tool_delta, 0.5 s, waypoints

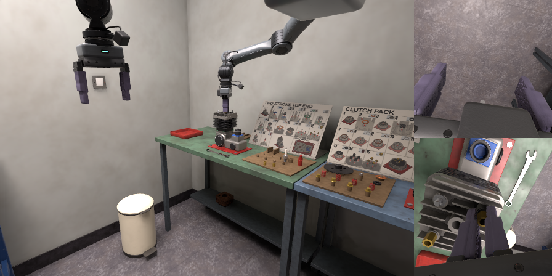R 106 169 1271, 0 100 0, -28 0 -96, 12. L -258 41 577, 0 100 0, 70 0 71, 94. Base. Camera 403, 0 25 97, 100 1 0

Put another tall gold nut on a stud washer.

R500500500500500596515 L500500500
